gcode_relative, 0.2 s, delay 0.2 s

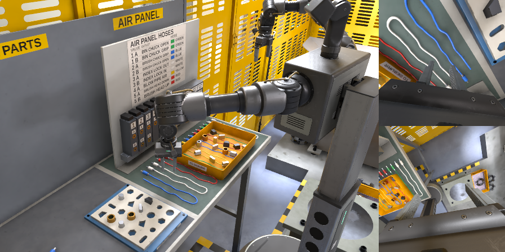R 564 -386 367, 0 0 -100, 0 -100 0, 110. L 441 451 83, 0 0 -100, 67 74 0, 38. Base. Camera -390 1188 936, 60 -62 -50, -71 -70 2

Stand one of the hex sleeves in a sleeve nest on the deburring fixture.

T2 G91 G1 X14.5 Y-42.8 Z-0.1 A0.0 B0.2 C-16.2 S38.1
